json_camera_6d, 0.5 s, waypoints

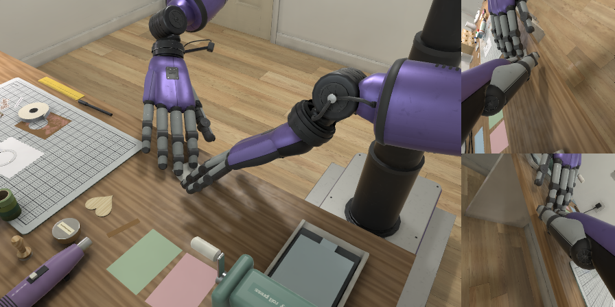R -163 -33 1127, -16 84 52, 25 55 -80, 51, tips 98 182 130, 47 250 170, 7 268 180, -31 254 171, -69 215 149. L 70 128 877, -3 92 38, 85 23 -48, 51, tips 97 -182 130, 47 -250 170, 8 -268 179, -30 -253 170, -68 -211 154. Camera 1438, 1 -74 -67
{"right": {"position": [-0.163, -0.033, 1.127], "rotation": [0.955, 0.001, 0.298, 0.249, 0.548, -0.799], "gripper": 0.051, "thumb": [0.098, 0.182, 0.130], "index": [0.047, 0.250, 0.170], "middle": [0.007, 0.268, 0.180], "ring": [-0.031, 0.254, 0.171], "little": [-0.069, 0.215, 0.149]}, "left": {"position": [0.070, 0.128, 0.877], "rotation": [0.528, -0.307, 0.792, 0.849, 0.227, -0.478], "gripper": 0.051, "thumb": [0.097, -0.182, 0.130], "index": [0.047, -0.250, 0.170], "middle": [0.008, -0.268, 0.179], "ring": [-0.030, -0.253, 0.170], "little": [-0.068, -0.211, 0.154]}}

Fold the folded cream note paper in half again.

{"right": {"position": [-0.159, -0.026, 1.133], "rotation": [0.950, -0.014, 0.312, 0.255, 0.609, -0.751], "gripper": 0.047, "thumb": [0.098, 0.182, 0.131], "index": [0.049, 0.244, 0.176], "middle": [0.008, 0.266, 0.180], "ring": [-0.031, 0.254, 0.170], "little": [-0.069, 0.215, 0.149]}, "left": {"position": [0.073, 0.126, 0.873], "rotation": [0.570, -0.267, 0.777, 0.819, 0.114, -0.562], "gripper": 0.047, "thumb": [0.098, -0.181, 0.130], "index": [0.049, -0.244, 0.177], "middle": [0.012, -0.264, 0.183], "ring": [-0.030, -0.253, 0.170], "little": [-0.070, -0.215, 0.149]}}
